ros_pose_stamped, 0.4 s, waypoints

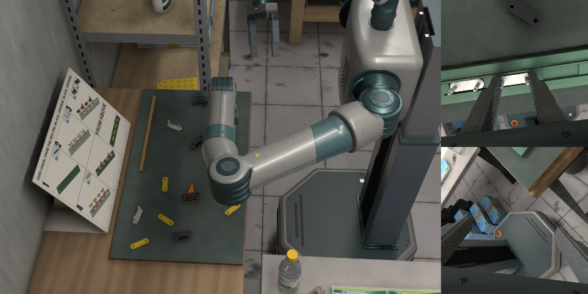R 359 -247 105, -8 68 -73, 51 -60 -61, 128. L 482 112 47, 0 -1 -100, -2 -100 1, 43. Base. Camera 399 1239 1496, 5 -61 -79, -100 -5 -3
right_pose: {position: {x: 0.3591, y: -0.2470, z: 0.1047}, orientation: {x: -0.893, y: -0.261, z: -0.062, w: 0.362}}
right_gripper: {position: 0.1280}
left_pose: {position: {x: 0.4822, y: 0.1119, z: 0.0469}, orientation: {x: 1.000, y: -0.011, z: 0.000, w: 0.005}}
left_gripper: {position: 0.0426}
base: {forward: 0.0000, left: 0.0000, turn_left: 0.000}

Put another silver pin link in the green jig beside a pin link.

right_pose: {position: {x: 0.3592, y: -0.2467, z: 0.1049}, orientation: {x: -0.893, y: -0.261, z: -0.062, w: 0.362}}
left_pose: {position: {x: 0.4822, y: 0.1140, z: 0.0441}, orientation: {x: 1.000, y: -0.006, z: 0.001, w: -0.005}}
left_gripper: {position: 0.0347}
base: {forward: -0.0001, left: -0.0001, turn_left: 0.000}
